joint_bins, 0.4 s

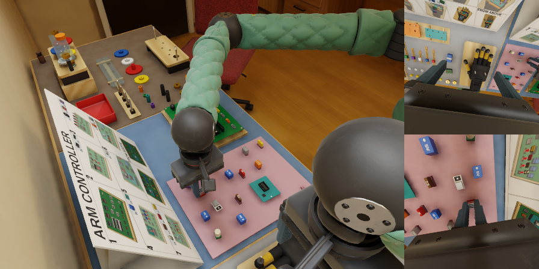R joints 90 40 -85 97 90 -95 -37, 821 -171 22, -1 0 -100, 100 6 -1, 13. L joints 105 37 -83 93 -78 105 -122, 806 148 233, 0 0 -100, 0 -100 0, 110. Torso joints 447. Camera 975 213 628, -29 -65 -71, -89 46 -6

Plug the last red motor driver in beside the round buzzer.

132 129 131 129 130 124 135 17 128 128 128 128 128 128 128 255 128
